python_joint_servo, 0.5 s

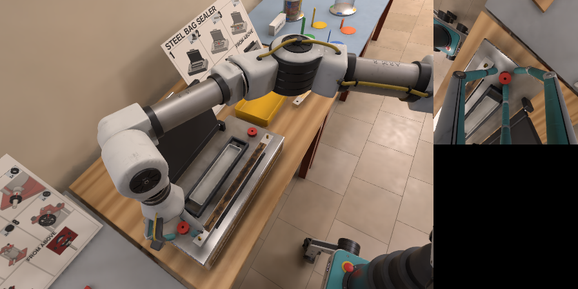R joints 101 -6 -88 57 -86 94 -120, 558 204 943, 0 0 -100, 100 5 0, 44, tips 0 -28 200, 25 14 199, -25 14 200. Torso joints 281. Base. Camera 322 304 1532, 38 -48 -79, -87 -47 -13
arm.servo_j([1.767, -0.109, -1.538, 0.993, -1.501, 1.644, -2.089])
arm.gripper.move(0.044)
arm.move_thumb(0.000, -0.028, 0.200)
arm.move_index(0.025, 0.014, 0.199)
arm.move_middle(-0.025, 0.014, 0.200)
torso.move(0.281)
base.move(0.000, 0.000, 0.000)

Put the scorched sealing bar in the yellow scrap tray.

arm.servo_j([1.808, -0.102, -1.514, 0.995, -1.474, 1.682, -1.983])
arm.gripper.move(0.048)
arm.move_thumb(0.000, -0.030, 0.200)
arm.move_index(0.026, 0.015, 0.199)
arm.move_middle(-0.027, 0.015, 0.200)
